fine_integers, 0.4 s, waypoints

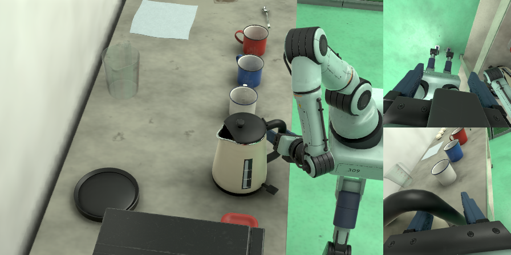R 46 -363 108, -79 -47 -40, -35 87 -35, 56. L 296 -30 369, 0 0 -100, 0 -100 0, 94. Camera 1352 -450 1407, -70 -9 -71, -14 99 2
4591,-36251,10790,1509,-20232,5977,5640,29582,-2970,36906,31405,2,6,9400

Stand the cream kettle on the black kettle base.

4592,-36251,11390,-92,-20441,6927,4022,29583,-2961,36907,31408,13,6,9400
